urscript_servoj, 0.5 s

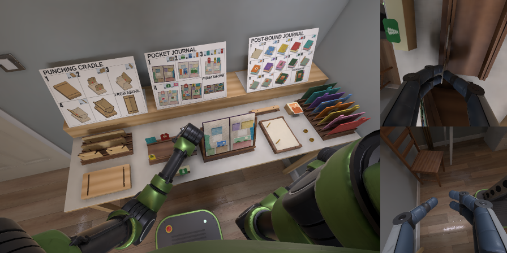R joints 66 -5 115 128 80 5, 59 -604 998, -71 -1 -71, 3 100 -4, 21, tips 0 -20 145, 12 18 147, -12 18 146. L joints -41 11 89 -23 -73 -133, 473 -87 888, -8 -6 -100, 99 6 -9, 0, tips 0 7 145, 12 -8 147, -12 -8 147. Torso joints 712. Base. Camera 100 -14 1704, 52 -9 -85, -18 -98 0
servoj([1.1549, -0.0922, 1.9984, 2.2395, 1.3938, 0.0802]) # right
rq_move(212) # right
set_thumb([0.000, -0.020, 0.145]) # right
set_index([0.012, 0.018, 0.147]) # right
set_middle([-0.012, 0.018, 0.146]) # right
servoj([-0.7213, 0.1902, 1.5586, -0.4052, -1.2817, -2.3152]) # left
rq_move(255) # left
set_thumb([0.000, 0.007, 0.145]) # left
set_index([0.012, -0.008, 0.147]) # left
set_middle([-0.012, -0.008, 0.147]) # left
set_torso([0.712])
set_base([0.000, 0.000, 0.0000])

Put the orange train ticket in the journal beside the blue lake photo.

set_thumb([0.000, -0.020, 0.146]) # right
set_index([0.012, 0.019, 0.147]) # right
set_middle([-0.012, 0.019, 0.146]) # right
servoj([-0.7213, 0.1923, 1.5803, -0.4023, -1.3036, -2.3250]) # left
rq_move(254) # left
set_thumb([0.000, 0.000, 0.143]) # left
set_index([0.012, -0.003, 0.145]) # left
set_middle([-0.012, -0.003, 0.145]) # left
set_base([0.000, 0.000, -0.0003])
